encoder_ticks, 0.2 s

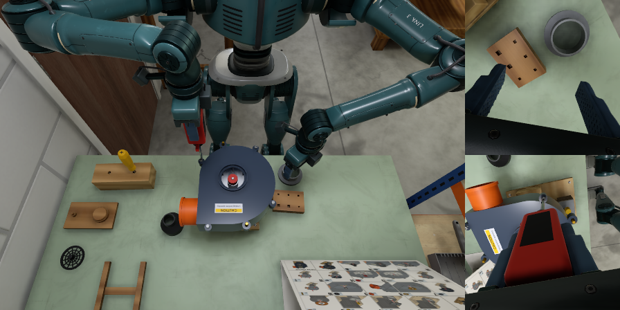R joints 104 44 -89 116 -77 95 -18, 386 -150 1151, 1 0 -100, -100 -2 -1, 42. L joints 88 37 -115 115 -103 67 -59, 369 131 923, 0 0 -100, -64 77 0, 79. Torso joints 494. Base. Camera 736 -60 1635, -50 -1 -87, 0 100 -1
3229,2548,1038,3369,1176,3130,1839,42,3046,2466,742,3355,871,2814,1379,79,494,0,0,2048

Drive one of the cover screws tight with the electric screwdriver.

3222,2549,1033,3370,1173,3124,1838,29,3047,2465,743,3354,874,2814,1377,79,494,0,0,2048
